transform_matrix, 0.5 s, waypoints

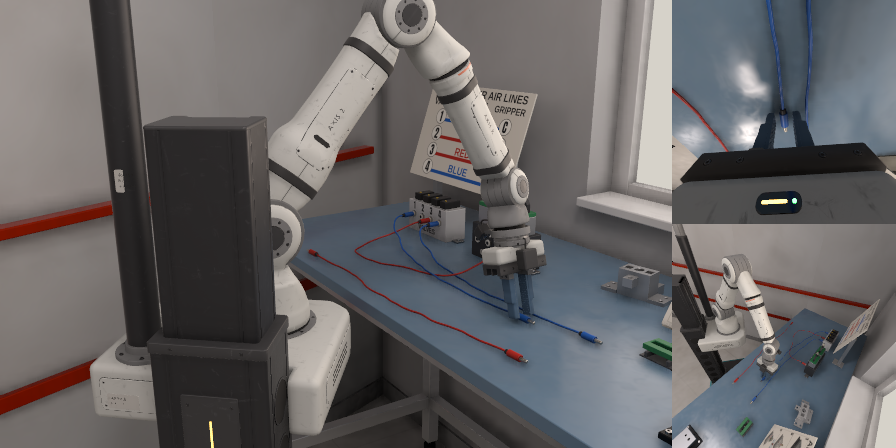R 257 -422 20, -19 -17 -97, 65 -76 0, 24. Base. Camera -984 -328 539, 94 19 -28, 19 -98 -2
matrix: 0.735 0.650 -0.193 0.257 0.628 -0.760 -0.167 -0.422 -0.256 0.001 -0.967 0.020; gripper: 0.024
base: 0.000 0.000 0.000

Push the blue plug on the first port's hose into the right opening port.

matrix: 0.735 0.651 -0.193 0.257 0.629 -0.759 -0.168 -0.422 -0.256 0.002 -0.967 0.013; gripper: 0.000
